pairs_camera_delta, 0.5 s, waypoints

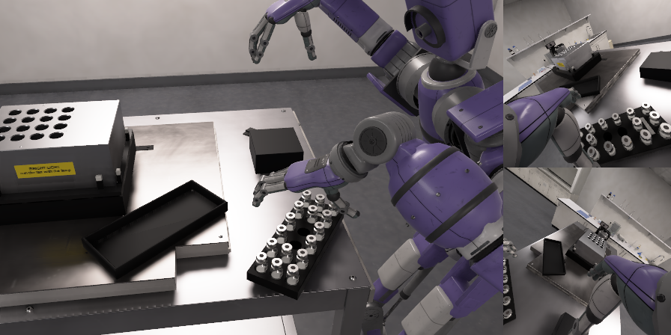R 68 -231 940, -1 83 56, -99 7 -11, 96, tips 15 -12 123, 21 106 124, 4 106 125, -13 107 122. L 97 73 810, 1 75 66, 95 20 -24, 96, tips 15 36 106, 21 -130 107, 4 -130 108, -13 -131 104. Camera 654, 0 -83 -56

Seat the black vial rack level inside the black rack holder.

R: position x=+0 y=+1 z=+1 rotation rx=+0.0 ry=+0.0 rz=-0.1 | L: position x=+1 y=-16 z=+47 rotation rx=-2.3 ry=+7.3 rz=+6.7 thumb thumb_x=+0 thumb_y=+0 thumb_z=+1 index index_x=+0 index_y=+0 index_z=+0 middle middle_x=+0 middle_y=+1 middle_z=+0 ring ring_x=+0 ring_y=+0 ring_z=+0
